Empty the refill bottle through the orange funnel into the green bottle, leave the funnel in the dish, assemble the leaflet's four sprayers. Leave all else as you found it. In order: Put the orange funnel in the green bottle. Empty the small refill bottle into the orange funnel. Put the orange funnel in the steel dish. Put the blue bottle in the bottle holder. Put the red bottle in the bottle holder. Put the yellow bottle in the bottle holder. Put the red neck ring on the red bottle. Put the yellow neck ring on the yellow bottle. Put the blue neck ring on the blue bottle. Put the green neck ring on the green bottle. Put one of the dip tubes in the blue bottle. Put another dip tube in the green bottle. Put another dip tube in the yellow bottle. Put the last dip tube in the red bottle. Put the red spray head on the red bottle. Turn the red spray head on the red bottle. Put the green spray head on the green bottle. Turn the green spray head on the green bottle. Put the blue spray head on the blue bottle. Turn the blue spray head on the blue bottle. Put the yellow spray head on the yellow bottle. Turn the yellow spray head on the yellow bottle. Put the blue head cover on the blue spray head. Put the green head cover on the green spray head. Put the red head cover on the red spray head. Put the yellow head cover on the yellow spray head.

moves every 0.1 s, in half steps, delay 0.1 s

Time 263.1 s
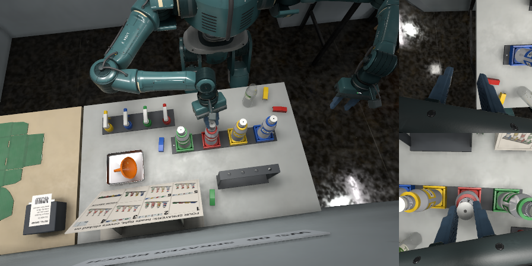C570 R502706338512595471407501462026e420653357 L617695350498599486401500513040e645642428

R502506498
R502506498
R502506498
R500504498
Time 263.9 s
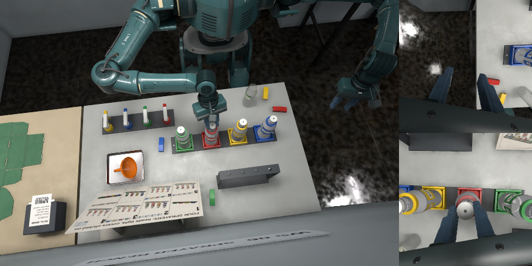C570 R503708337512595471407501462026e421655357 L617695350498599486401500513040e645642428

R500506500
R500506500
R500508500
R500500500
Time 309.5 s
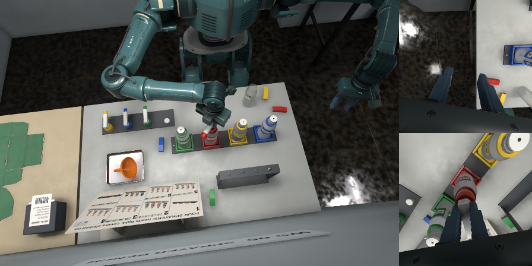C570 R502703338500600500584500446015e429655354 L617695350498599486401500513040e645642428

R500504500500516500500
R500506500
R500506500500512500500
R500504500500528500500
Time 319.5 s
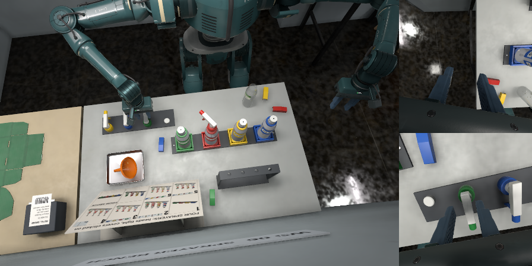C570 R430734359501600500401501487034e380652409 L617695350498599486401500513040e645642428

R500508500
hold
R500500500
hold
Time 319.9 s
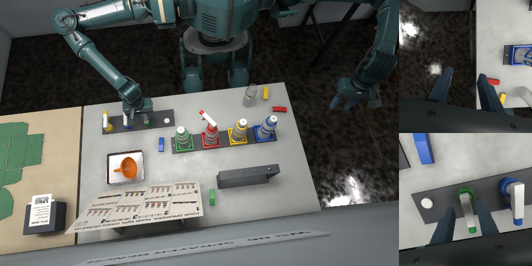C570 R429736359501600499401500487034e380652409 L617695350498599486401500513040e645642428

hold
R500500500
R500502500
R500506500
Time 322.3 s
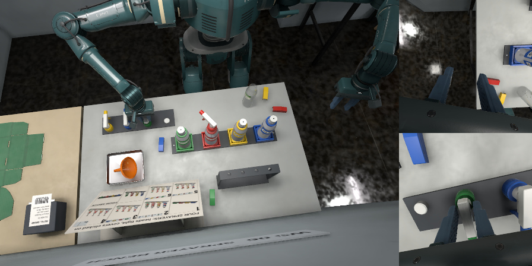C570 R429743359501600500401500487021e381655407 L617695350498599486401500513040e645642428

R500500500500500500491
hold
R500500500500500500493
hold
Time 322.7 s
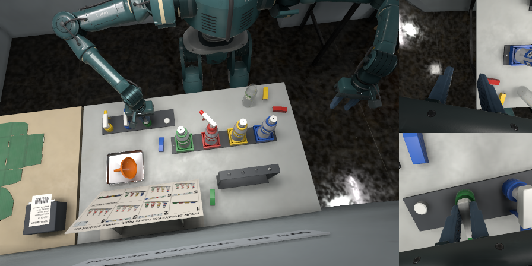C570 R429743359501600500401500487015e381655407 L617695350498599486401500513040e645642428

R500500500500500500493
hold
hold
R500498500
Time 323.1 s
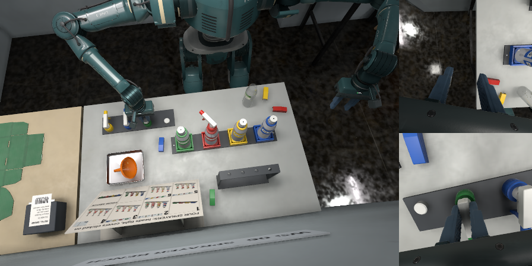C570 R429743359501600500401500487015e381655407 L617695350498599486401500513040e645642428

R500494500
R500490500
R500484500
R500474500
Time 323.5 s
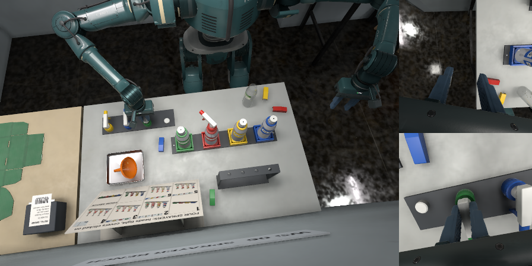C570 R429741359501600500401500487015e380654407 L617695350498599486401500513040e645642428

R500466500
R500456500
R502448498500496500500
R502444498502488500500
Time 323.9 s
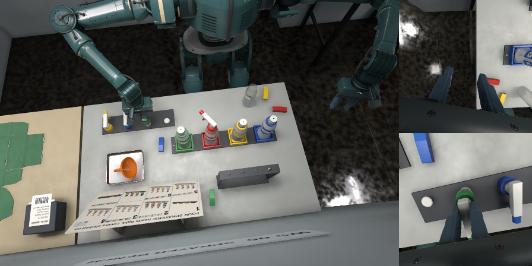C570 R429733359501600499401500487015e380652409 L617695350498599486401500513040e645642428

R504444499502478500500
R504444497500466500500
R507448495500456500500
R509452495500448500500
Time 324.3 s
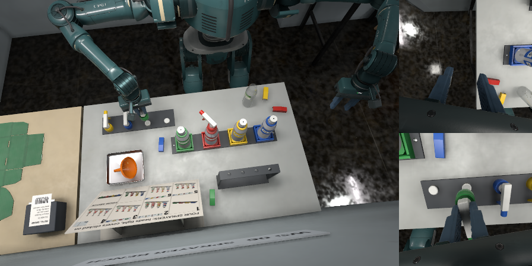C570 R430721359500600500405500468015e379649412 L617695350498599486401500513040e645642428

R511454493500442500500
R511456493500440500500
R511458493500440500500
R511458493500440500500
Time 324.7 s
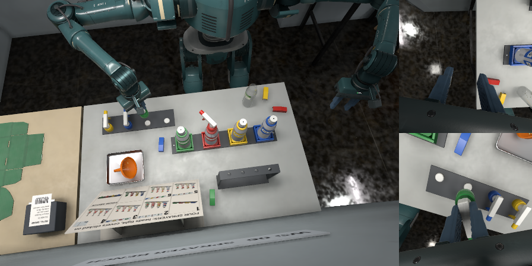C570 R432711357500600500427500432015e379649411 L617695350498599486401500513040e645642428

R511456493500438500500
R511458493502438500500
R511460491502440500500
R515462490500440500500
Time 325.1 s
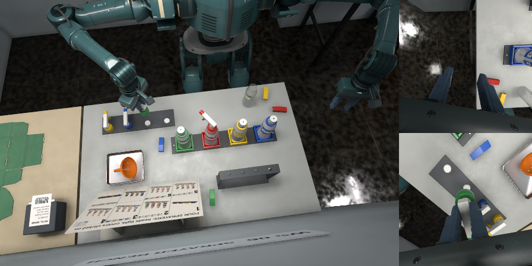C570 R434702356500600500464501407015e380649409 L617695350498599486401500513040e645642428

R519464490500440500500e506500472
R524468489500440500500
R530474484500440500500
R535480480500438500500e516506452
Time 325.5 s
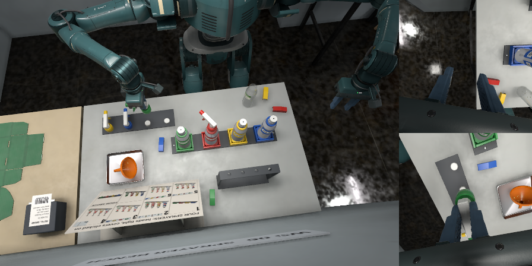C570 R439695354500600500508500400015e381649403 L617695350498599486401500513040e645642428

R537482479500438500500
R535482478500440500500
R535482478500440500500
R535484480500440500500
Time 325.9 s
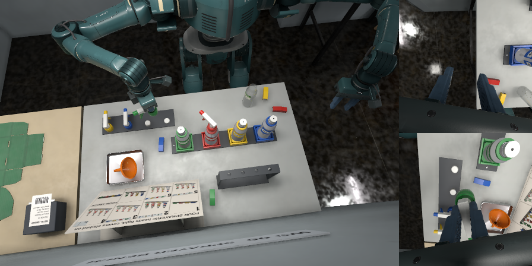C570 R446691349500600501551501414015e386651393 L617695350498599486401500513040e645642428

R537484481500440500500
R537488479498440500500
R539492477498440500500
R539498477500440500500e529500459
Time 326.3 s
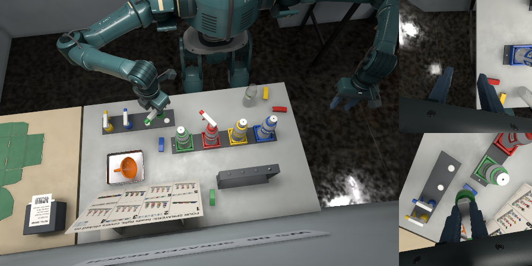C570 R454688345500600500583500444015e391652383 L617695350498599486401500513040e645642428

R539500477500440500500
R539502477500440500500
R539500477500438500500
R539500477500440500500e530490468
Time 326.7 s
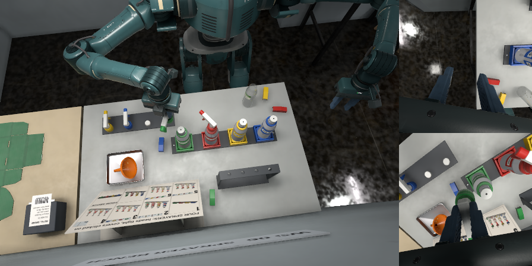C570 R462688340500600500599501486015e398653375 L617695350498599486401500513040e645642428

R537500479500442500500
R533502480498450500500e527488475
R528508484500458500500
R520512486500470500500
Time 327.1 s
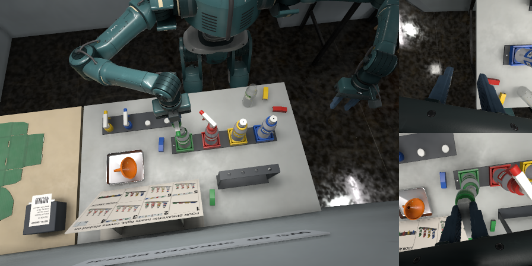C570 R470688335499600500597501525015e404651368 L617694350498599486401500513040e645642428

R511518491500480500500
R506518497498490498500
R502518500500496498500
R500512500
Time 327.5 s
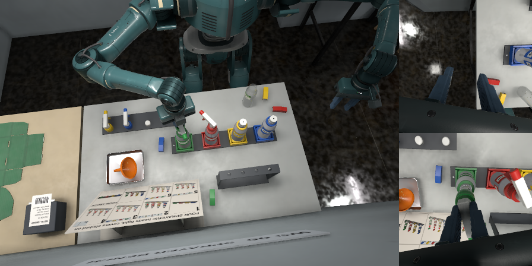C570 R472692334500600500593500538015e407652366 L617695350498599486401500513040e645641428

R500508500
hold
hold
hold
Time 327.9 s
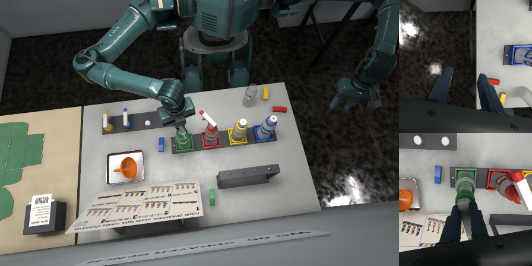C570 R472694334500600500593500538015e406653366 L617695350498599486401500513040e645641428

hold
R500502500
R500506500
R500508500
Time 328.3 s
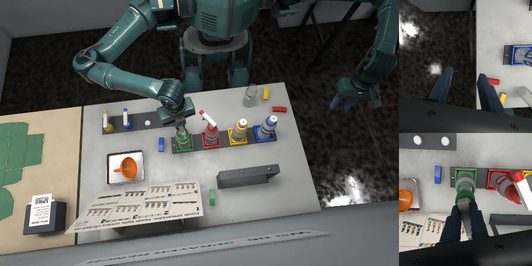C570 R472694334500600500593500538015e406653366 L617695350498599486401500513040e645641428

R500508500
R502508500
R502508500
R502508500
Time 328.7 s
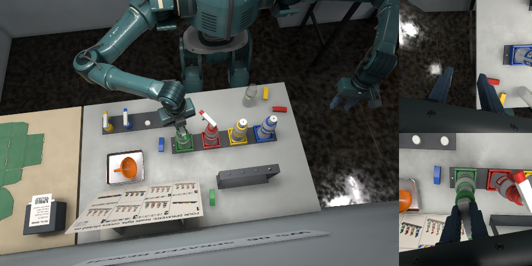C570 R472696334500600500593500538015e406654367 L617695350498599486401500513040e645641428

R500508500
R500506500
R500506500
R500508500
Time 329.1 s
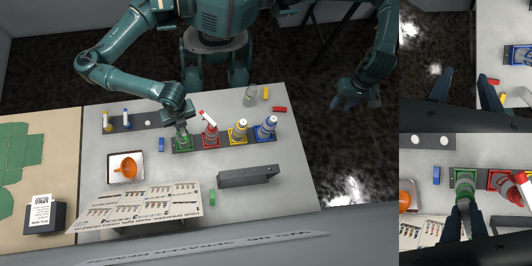C570 R473697334500600500593500538015e406654367 L617695350498599486401500513040e645641428

R500510500
R500508500
R500508500
R500506500
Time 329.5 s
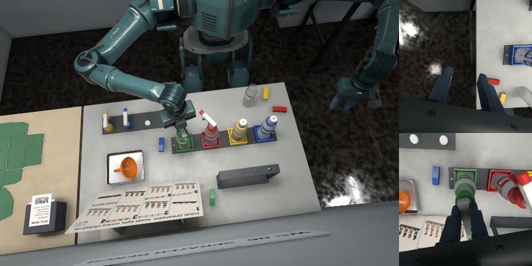C570 R473699334500600500593500538015e406655367 L617695350498599486401500513040e645641428

R500506500
R500506500
R500508500
R500508500
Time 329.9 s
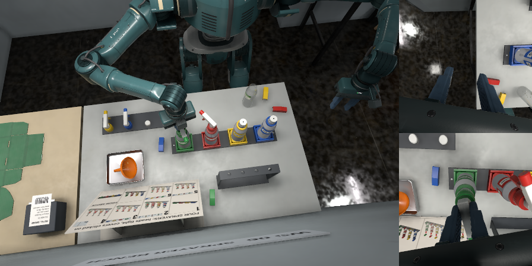C570 R473700334500600500593500538015e406656367 L617695350498599486401500513040e645641428

R500508498
R500506498
R500506500
R500508500
